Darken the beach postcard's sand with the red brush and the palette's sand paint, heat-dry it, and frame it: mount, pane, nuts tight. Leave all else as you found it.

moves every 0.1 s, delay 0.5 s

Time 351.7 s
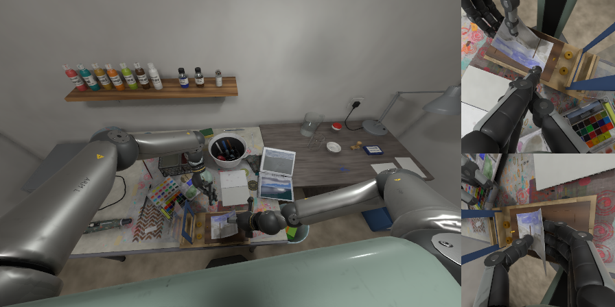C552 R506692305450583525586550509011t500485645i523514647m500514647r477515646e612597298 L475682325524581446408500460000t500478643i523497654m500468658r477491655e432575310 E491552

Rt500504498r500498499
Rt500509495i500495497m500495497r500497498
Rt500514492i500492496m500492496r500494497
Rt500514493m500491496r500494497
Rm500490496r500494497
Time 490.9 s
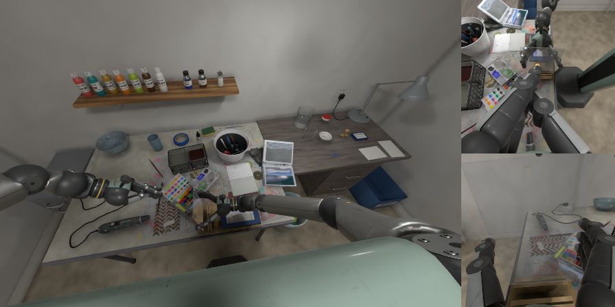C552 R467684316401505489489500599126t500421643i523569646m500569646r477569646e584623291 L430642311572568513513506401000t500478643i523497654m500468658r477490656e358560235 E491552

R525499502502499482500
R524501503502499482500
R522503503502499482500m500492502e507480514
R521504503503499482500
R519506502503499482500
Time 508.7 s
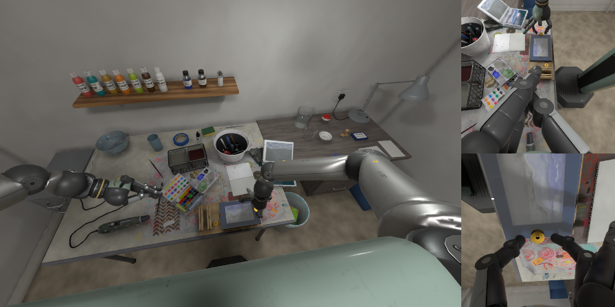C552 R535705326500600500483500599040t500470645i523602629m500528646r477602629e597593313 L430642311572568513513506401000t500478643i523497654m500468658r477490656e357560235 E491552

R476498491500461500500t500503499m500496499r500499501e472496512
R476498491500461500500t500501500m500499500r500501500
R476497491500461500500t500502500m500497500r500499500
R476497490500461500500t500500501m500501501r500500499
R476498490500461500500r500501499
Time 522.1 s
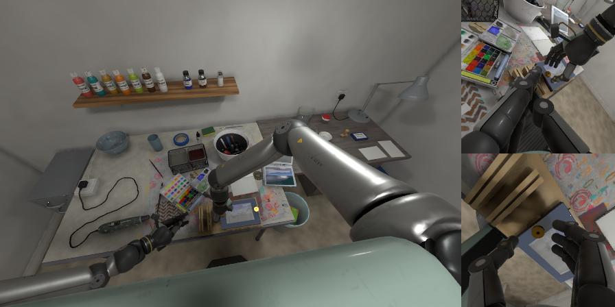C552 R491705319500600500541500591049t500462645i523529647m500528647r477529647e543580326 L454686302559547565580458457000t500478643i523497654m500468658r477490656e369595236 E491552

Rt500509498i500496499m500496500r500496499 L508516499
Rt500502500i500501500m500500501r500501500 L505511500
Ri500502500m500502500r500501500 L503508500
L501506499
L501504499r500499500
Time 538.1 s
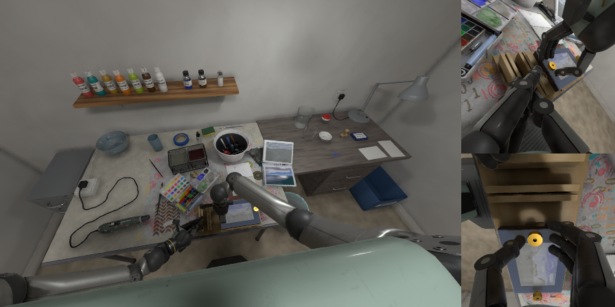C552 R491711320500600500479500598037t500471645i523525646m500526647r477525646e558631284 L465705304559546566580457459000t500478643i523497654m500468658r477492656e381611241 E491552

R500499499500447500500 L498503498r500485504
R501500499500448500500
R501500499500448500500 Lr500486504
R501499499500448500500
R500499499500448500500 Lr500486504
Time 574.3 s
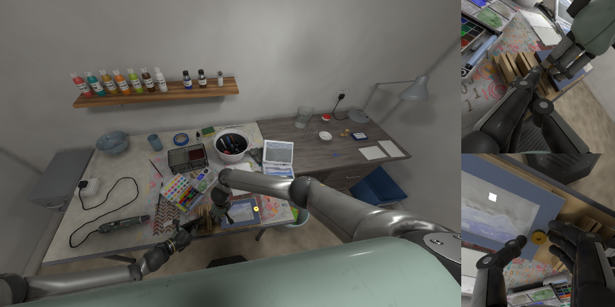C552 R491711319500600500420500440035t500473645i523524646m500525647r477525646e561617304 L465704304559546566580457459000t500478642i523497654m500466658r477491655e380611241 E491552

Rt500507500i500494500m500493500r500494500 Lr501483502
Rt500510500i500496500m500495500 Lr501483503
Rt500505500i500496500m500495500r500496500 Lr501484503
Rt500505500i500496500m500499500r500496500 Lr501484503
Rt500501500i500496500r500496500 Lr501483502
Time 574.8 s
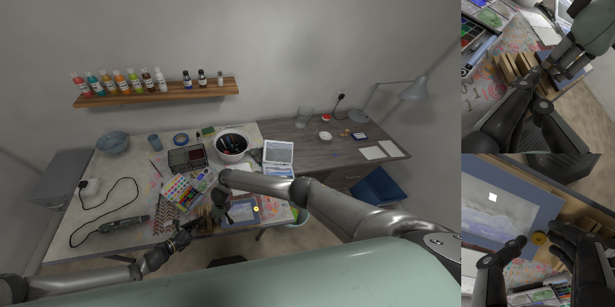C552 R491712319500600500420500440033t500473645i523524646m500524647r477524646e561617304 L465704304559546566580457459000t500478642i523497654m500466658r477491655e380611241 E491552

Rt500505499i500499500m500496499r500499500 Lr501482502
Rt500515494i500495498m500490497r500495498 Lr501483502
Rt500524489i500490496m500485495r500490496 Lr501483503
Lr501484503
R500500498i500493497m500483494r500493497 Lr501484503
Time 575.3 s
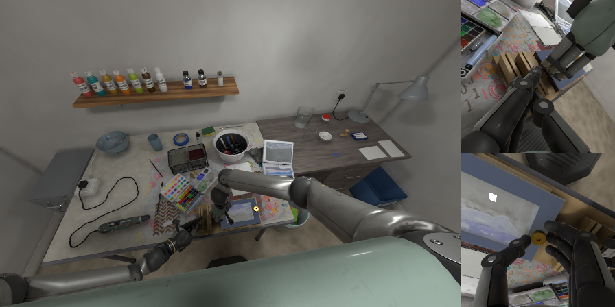C552 R491711319500600500420500440023t500480645i523517646m500521647r477517646e561617304 L465704304559546566580457459000t500478642i523497654m500466658r477491656e380611241 E491552

Rt500519491i500497499m500481494r500497499 Lr501483502
Rt500516493m500481494r500499500 Lr501481502
R499500497499509500500t500514494i500502501m500483495r500501501e498500500 Lr501483502
R499499497499525500500t500513495i500503502r500502502 Lr501483503
R499499497500537500500t500512495m500484495r500503501 Lr501485503
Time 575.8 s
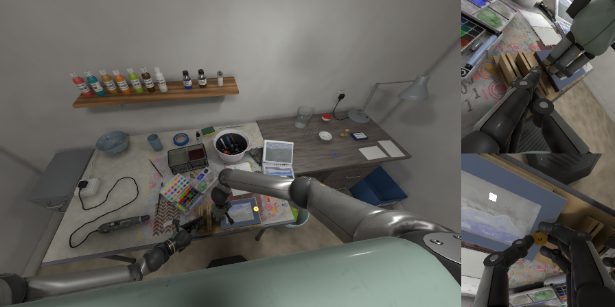C552 R492712319500600500420500440018t500485644i523507642m500521647r477507643e561617304 L465704304559546566580457459000t500478642i523497654m500466658r477491656e380610240 E491552

R498500497500540500500t500511496i500502501m500486496 Lr501485503
R498500496500540500500t500510497i500502501m500489497r500503501 Lr501483502
R498500497500540501500t500509497i500503501m500489497 Lr501481502
R498500498500532501500t500508497r500502501 Lr501483502
R498500497500516501500m500490497 Lr501483503
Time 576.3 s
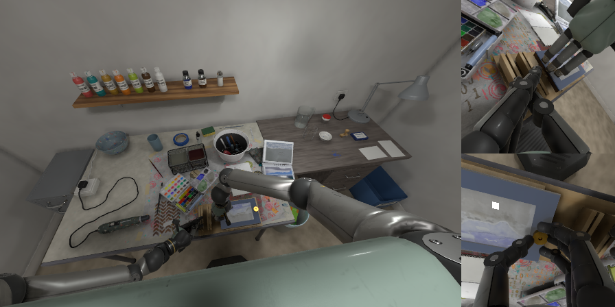C552 R492712319500600500405500468018t500484644i523509644m500520647r477508644e561618302 L465704303559546566580457459000t500478642i523497654m500466658r477491656e380610240 E491552

Rt500507497i500502500m500492497r500502500 Lr501485503
Rm500491497 Lr501485503
Lr501484502
Rt500504499m500496499 Lr501484502
Rt500501500i500499500m500500501r500499500 Lr501483502
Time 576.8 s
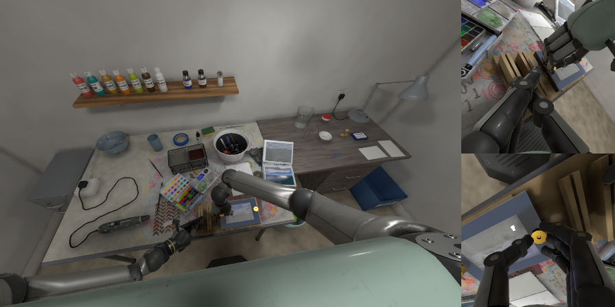C552 R492712319500600500403500525018t500483645i523511645m500519647r477511645e561623296 L465704304559546566580457459000t500478642i523497654m500466658r477490655e380610240 E491552

Rt500499500i500499500m500501500r500499500 Lr501483503
Ri500501500m500501500r500501500 Lr501483503
Rt500499499m500501499 Lr501484503
Rt500499500i500502500m500502500r500502500 Lr501483502
Rt500496500i500505501m500505500r500506501 Lr501483502
Rt500491500i500510501m500508500r500511501 Lr501483502
Rt500489500i500511502r500511502 Lr501483503
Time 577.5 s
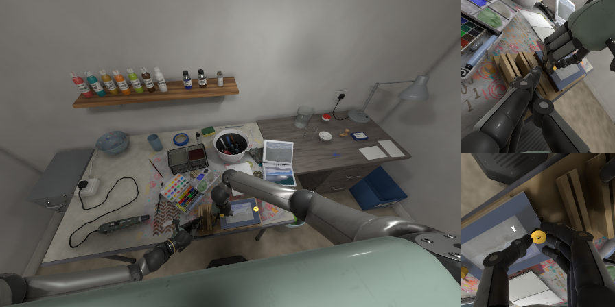C552 R491711319500600501403500525020t500482645i523512645m500519647r477512645e561623296 L465704304559546566580457459000t500478642i523497654m500466658r477491655e380610240 E491552

Rt500489500i500509501m500503500r500509501 Lr501483503
Rt500491500 Lr501484503
Lr501483502
Lr501482502
Rt500498500i500501500 Lr501483502
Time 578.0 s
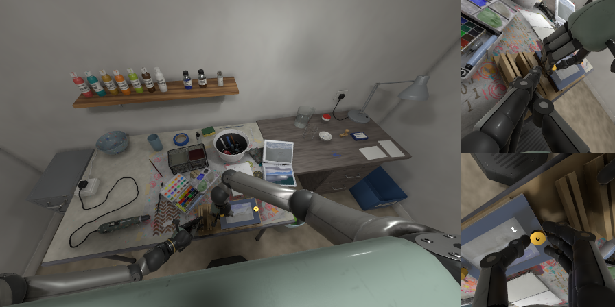C552 R491712319500600500403500525029t500478645i523518645m500524647r477518645e561623296 L465704304559546566580457459000t500478642i523497654m500466658r477491655e380611241 E491552

Rt500500501 Lr501483503
Lr501484503
R501498499t500502500 Lr501484503
R501495500t500502500 Lr501484502
R501492500t500503500 Lr501482502
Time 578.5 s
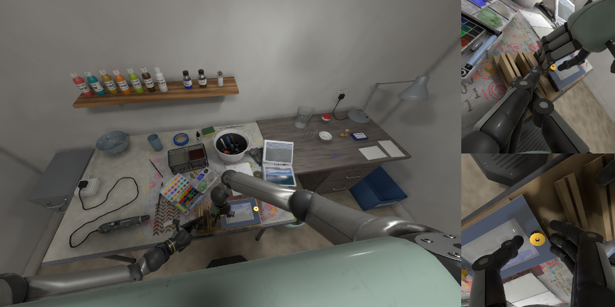C552 R491712319500600500403500525043t500467644i523527646m500527647r477527646e561623296 L465704304559546566580457459000t500478642i523497654m500466658r477491655e380611241 E491552

R501489500t500503500 Lr501483502
R501487500500498500500 Lr501483503
R503488500500494500500 Lr501484503
R505490500500488500500t500501500e503492510 Lr501484503
R508493501500481499500e507485518 Lr501484502
R511495502500474500500e510477526 Lr501484502
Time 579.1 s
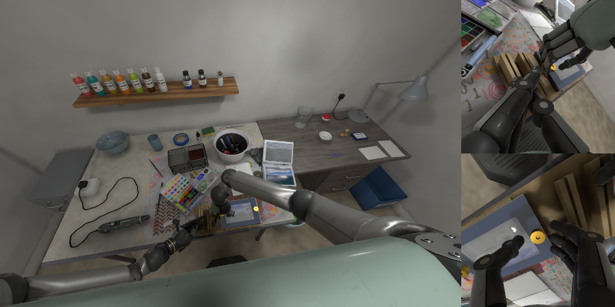C552 R491710319500600500403500525041t500469645i523527646m500527647r477527646e561623296 L465704304559546566580457459000t500478642i523497654m500466658r477491655e380611241 E491552

R514498501499467500500e513474527 Lr501483502
R517499501499463500500e513479520 Lr501483503
R518499501500460500500 Lr501483503
R517499501500459500500 Lr501483503
R517500502500458500500 Lr501483502
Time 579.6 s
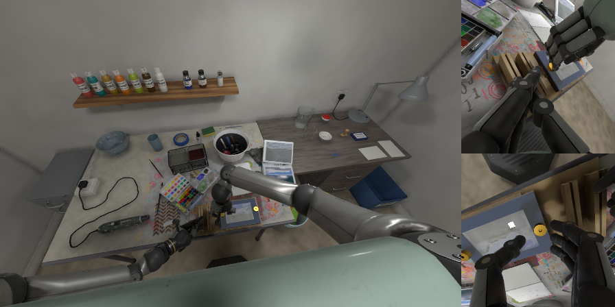C552 R493704319500600501400500503039t500471645i523527646m500527647r477527646e565617304 L465705304559546566580457459000t500478642i523497654m500466658r477491655e381611241 E491552

R517500503500459500500 Lr501482502
R517500502500459500500 Lr501483502
R517500501500459500500 Lr501483503
R517500502500458500500 Lr501484503
R518500502500458500500 Lr501484503
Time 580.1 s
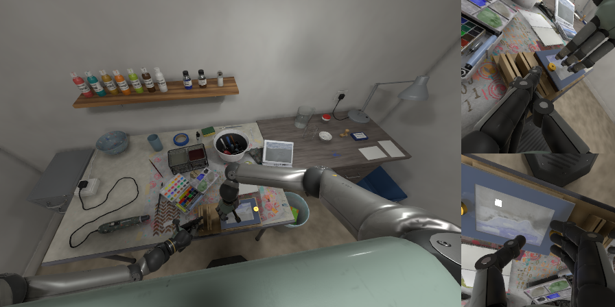C552 R501704320500600500419500441038t500471645i523527646m500527647r477527646e571609311 L465704304559546566580457459000t500478642i523497654m500466658r477491656e380611241 E491552

R517499502500458500500 Lr501484502
R517499502500459500500 Lr501482502
R517500502500458500500 Lr501483502
R517500502500459500500 Lr501483503
R516499502500459501500 Lr501484503
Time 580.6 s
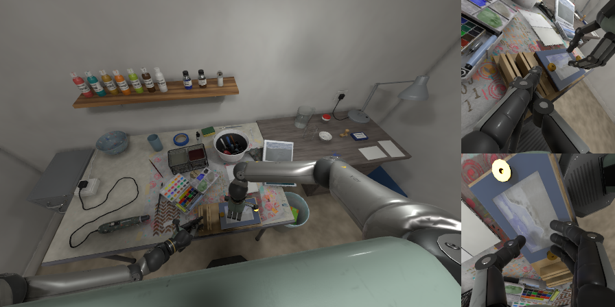C552 R511704322500600500491500400038t500471645i523527646m500527647r477527646e579601315 L465704304559546566580457459000t500478642i523497654m500466658r477491656e380611241 E491552

R517500502500458501500 Lr501484503
R517500502500458500500 Lr501484502
R517500502501459500500 Lr501482502
R516500501501459500500 Lr501483502
R517500501500459500500 Lr501483503
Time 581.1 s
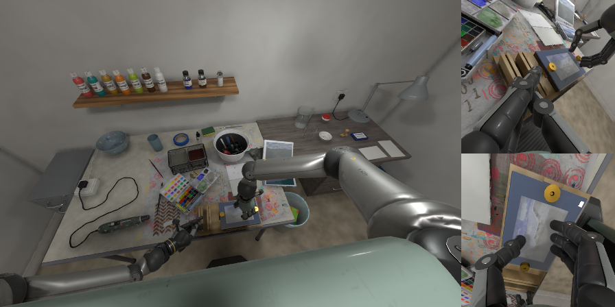C552 R520704323500600500564500423038t500471645i523527646m500527647r477527646e584594318 L465704304559546566580457459000t500478642i523497654m500466658r477491655e380611241 E491552

R517499502500459500500 Lr501484503
R515500502500464500500 Lr501484503
R512501501500469500500 Lr501484502
R508502501500479500500 Lr501482502
R505504500500488500500 Lr501483502
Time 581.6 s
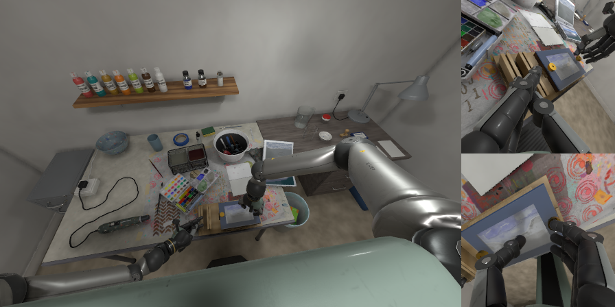C552 R529704325500600500600500491038t500471645i523527646m500527647r477527646e589586320 L465704304559546566580457459000t500478642i523497654m500466658r477491655e380611240 E491552

R503505500500494500500 Lr501483503
R501506500 Lr501484503
R500505500 Lr501484503
R500504499 Lr501484502
R500502499 Lr501484502
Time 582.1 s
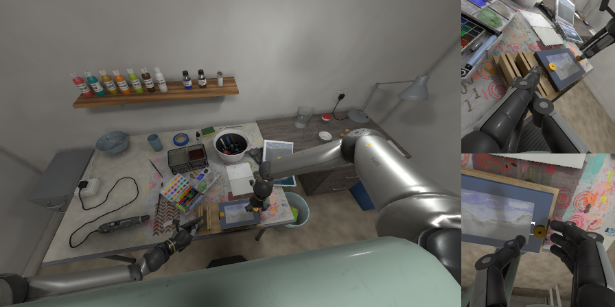C552 R535705326500600500590500543038t500471645i523527646m500527647r477527646e590583321 L465705304559546566580457459000t500478642i523497654m500466658r477491655e380611240 E491552

Lr501483502
Lr501483503
Lr501483503
Lr501483503
Lr501483502
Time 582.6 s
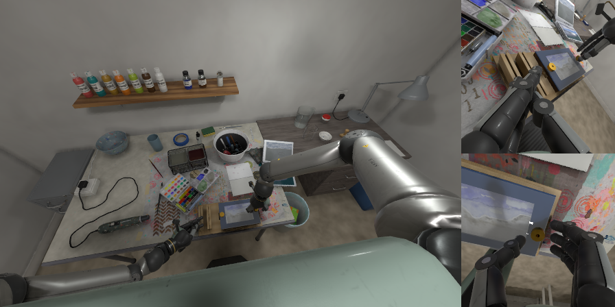C552 R535708326500600500588500548038t500471645i523527646m500527647r477527646e589584321 L465704304559546566580457459000t500478642i523497654m500466658r477491656e380611240 E491552

Lr501483502
R500500500 Lr501483502
Lr501483503
Lr501483503
Lr501483503
Lr501483502
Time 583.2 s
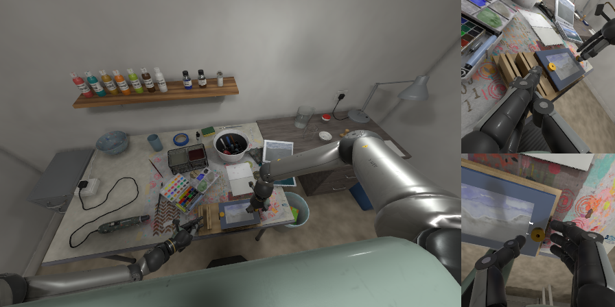C552 R535708326500600500588500548038t500471645i523527646m500527647r477527646e589584321 L465704304559546566580457459000t500478642i523497654m500466658r477491655e380611241 E491552

R499500499 Lr501482502
R499502500 Lr501483502
R499505501 Lr501483503
R499506501 Lr501483503
R499506500 Lr501484503
Lr501484502
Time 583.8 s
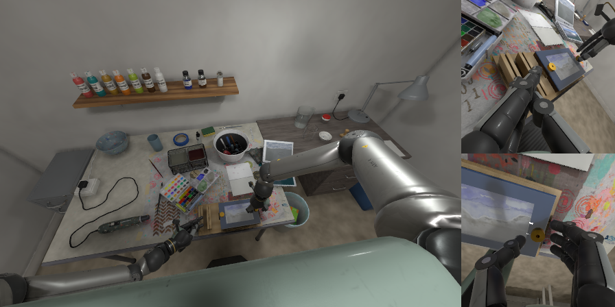C552 R535708326500600500588500548038t500471645i523527646m500527647r477527646e589584321 L465704304559546566580457459000t500478642i523497654m500466658r477491655e380611241 E491552

Lr501482502
Lr501483502
Lr501483503
Rt500502500i500499500m500497499r500499500 Lr501483503
Rt500505500i500495500m500494499r500495500 Lr501484503
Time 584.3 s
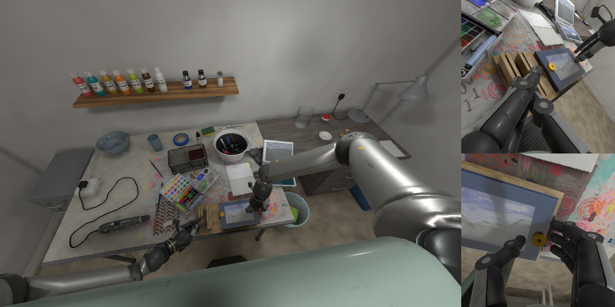C552 R535711327500600500588500548038t500471645i523527646m500527647r477527646e588586321 L465704304559546566580457459000t500478642i523497654m500466658r477491656e380611241 E491552

Rt500508500i500492500m500491500r500492500 Lr501484502
Rt500511500i500489500m500490500r500490500 Lr501482502
Rt500503500i500499500m500499500r500499500 Lr501483502
Rt500505498i500499499m500498499r500499499 Lr501483503
R500500499t500507497i500498499m500497498r500498499 Lr501484503
Rt500509496m500495498 Lr501484503
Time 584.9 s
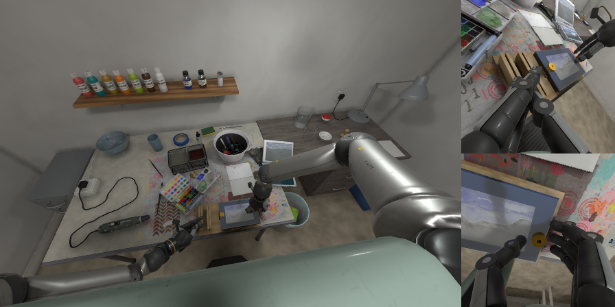C552 R535711326500600500588500548034t500473645i523526646m500525646r477525646e588586321 L465704304559546566580457459000t500478642i523497654m500466658r477491656e380611241 E491552

Rt500509497i500495499m500494498r500495499 Lr501484502
Rm500493498 Lr501482502
R501499500500504500500m500492498 Lr501483502
R501499500500523500500i500498500r500498500 Lr501483503
R501499499500543500500 Lr501484503
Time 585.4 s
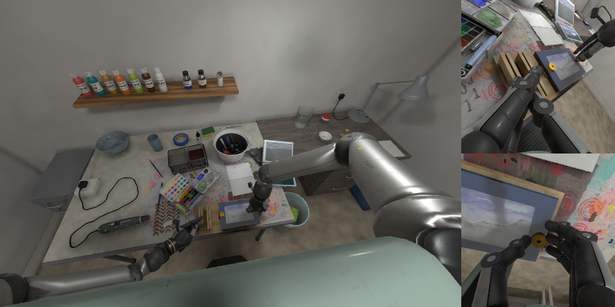C552 R535711326500600500588500548020t500481644i523519646m500519646r477519646e588586321 L465704304559546566580457459000t500478642i523497654m500466658r477491656e380611241 E491552

R501499499500552500500t500508498m500491498 Lr501484503
R500500499500554500500i500499500r500499500 Lr501484502
R500500499500555500500m500490498r500499500 Lr501483502
R500499499500554500500t500508497i500498499m500489497 Lr501483502
R500500499500554500500m500488497r500498500 Lr501483503
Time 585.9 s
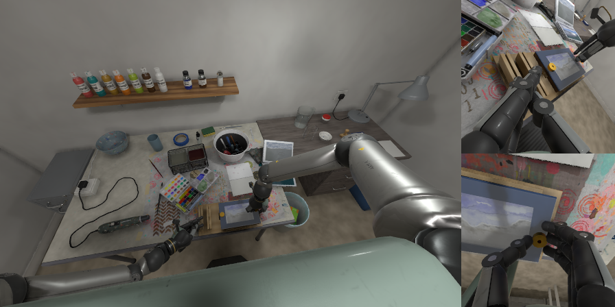C552 R535711326500600500597500526019t500483643i523514645m500520646r477514645e590588319 L465704304559546566580457459000t500478642i523497654m500466658r477491655e380611240 E491552

R499500498500554500500 Lr501483503
R499499498500554501500i500499500 Lr501484503
R498500498500554501500e504510491 Lr501484502
R498500498500554500500 Lr501484502
R497499499500555500500 Lr501483502
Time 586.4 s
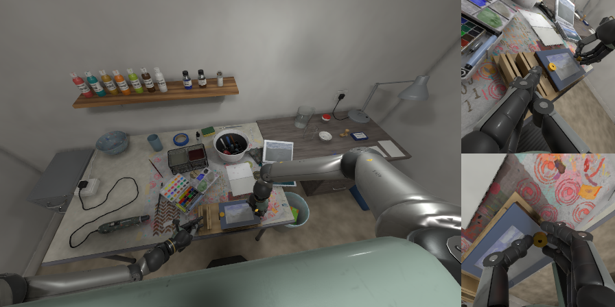C552 R535711326500600500580500440019t500484644i523512645m500520647r477513645e594594314 L465705304559546566580457459000t500478642i523497654m500466658r477491655e380611240 E491552

R497499499500554501500 Lr501484502
R497500499500554501500 Lr501484502
R496499499500555500500 Lr501485503
R496499500500554500500 Lr501486503
R496499501500554501500 Lr501487503
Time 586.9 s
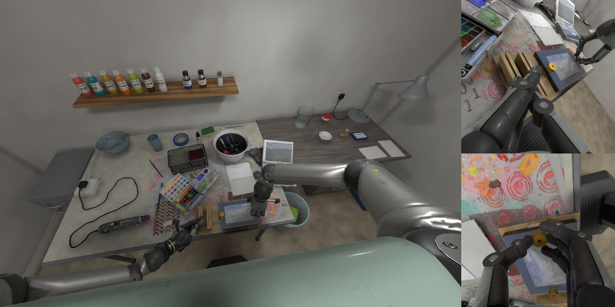C552 R535711326500600500481500402018t500483644i523511644m500520647r477511645e597602307 L464704304559546566580457459000t500478642i523497654m500466658r477491655e380611240 E491552

R497499500500555501500 Lr501486502
R497499500500555500500 Lr501485502
R497499501500554500500e497510491 Lr501484502
R497499501501555500500 Lr501485502
R497499501501554500500 Lr501485502
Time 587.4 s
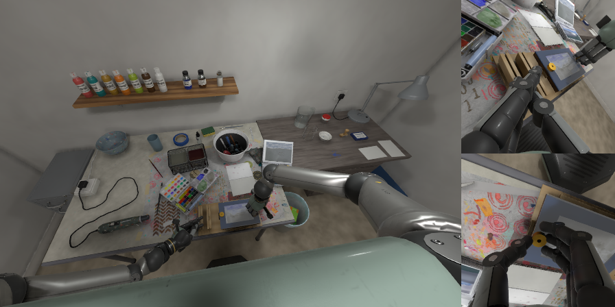C552 R536711326500600500411500455018t500483644i523511644m500519647r477511645e598607302 L464704304559546566580457459000t500478642i523497654m500466658r477490656e380611241 E491552

R498499501500555500500 Lr501485503
R498499502500555500500 Lr501486503
R499499502501554500500 Lr501486503
R499499501501551500500 Lr501485502
R499499501500531500500 Lr501485502
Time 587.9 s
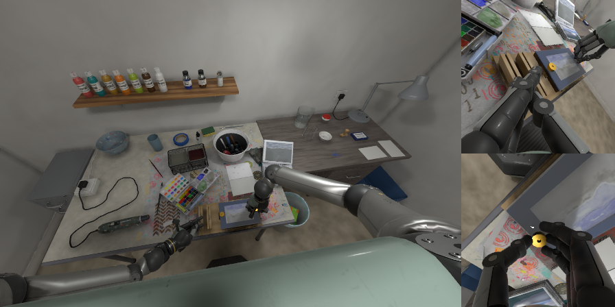C552 R535711325500600500421500561018t500483644i523511644m500519647r477511645e598615293 L465704304559546566580457459000t500478642i523497654m500466658r477491655e380611241 E491552

Lr501484502
R500499500 Lr501485502
Lr501485502
Rt500507498m500492497 Lr501485503
Rt500503499m500497499 Lr501487503
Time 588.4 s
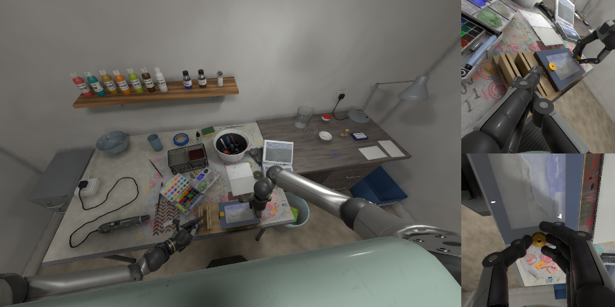C552 R535711325500600500499500600018t500483644i523511644m500519647r477511645e596620287 L465704304559546566580457459000t500478642i523497654m500466658r477491656e380611241 E491552

Rt500499500m500501500 Lr501487503
Ri500501500r500501500 Lr501486502
Rt500499500i500502500m500501500r500502500 Lr501486502
Rm500501500 Lr501484502
Rt500498500i500504500m500503500r500504500 Lr501485502
Rt500493500i500509501m500506500r500510501 Lr501485502
